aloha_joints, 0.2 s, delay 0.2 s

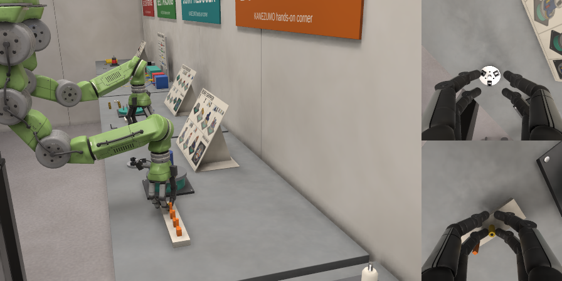R joints 1 -10 32 80 135 128 79, 458 -204 40, 0 1 -100, 58 82 1, 7, tips 19 -11 146, 18 12 147, -18 13 147, -18 -14 147. L joints 20 -22 78 54 126 140 -110, 452 334 160, 0 0 -100, 81 -58 0, 39, tips 18 28 147, 18 -27 146, -18 -28 146, -18 28 147. Torso joints 843. Base. Camera 304 -1471 645, 23 93 -30, 97 -25 -3
[0.352, -0.391, 1.353, 0.938, 2.198, 2.444, -1.913, 0.31, 0.018, 0.028, 0.147, 0.018, -0.027, 0.146, -0.018, -0.028, 0.146, -0.018, 0.028, 0.147, 0.022, -0.167, 0.559, 1.395, 2.352, 2.231, 1.371, 0.05, 0.019, -0.011, 0.146, 0.018, 0.012, 0.147, -0.018, 0.013, 0.147, -0.018, -0.014, 0.147, 0.843, 0.000, 0.000, 0.000]

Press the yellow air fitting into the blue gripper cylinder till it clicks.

[0.352, -0.391, 1.353, 0.938, 2.198, 2.444, -1.913, 0.31, 0.018, 0.028, 0.146, 0.018, -0.028, 0.146, -0.018, -0.028, 0.146, -0.018, 0.028, 0.146, 0.022, -0.167, 0.559, 1.396, 2.352, 2.231, 1.372, 0.00, 0.019, 0.000, 0.141, 0.018, -0.005, 0.139, -0.018, -0.005, 0.139, -0.018, 0.005, 0.139, 0.843, 0.000, 0.000, 0.000]
